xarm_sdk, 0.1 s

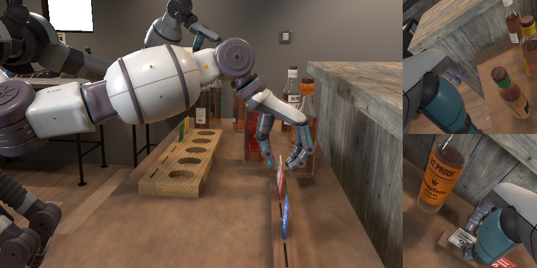R 936 -461 70, 0 0 -100, 100 -8 0, 22, tips 22 38 153, 30 79 154, 6 82 154. L 781 287 238, 0 0 -100, -100 0 0, 119, tips 21 14 152, 30 -130 154, 6 -130 154. Camera 765 -1247 335, -1 97 -25, 100 1 0
right.set_servo_cartesian([935.8, -461.5, 69.9, -179.9, -0.1, 85.5])
right.set_gripper_position(156)
right.move_thumb(21.6, 38.1, 152.8)
right.move_index(30.0, 79.0, 154.1)
right.move_middle(6.0, 81.6, 154.3)
left.set_servo_cartesian([780.9, 287.1, 237.6, 180.0, 0.0, -90.0])
left.set_gripper_position(850)
left.move_thumb(21.3, 13.6, 151.9)
left.move_index(29.9, -129.6, 153.6)
left.move_middle(5.8, -130.1, 154.5)

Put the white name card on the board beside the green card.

right.set_servo_cartesian([936.1, -461.5, 68.4, -180.0, -0.1, 85.5])
right.set_gripper_position(118)
right.move_thumb(21.6, 44.1, 150.8)
right.move_index(30.0, 75.0, 153.1)
right.move_middle(6.0, 78.6, 153.3)
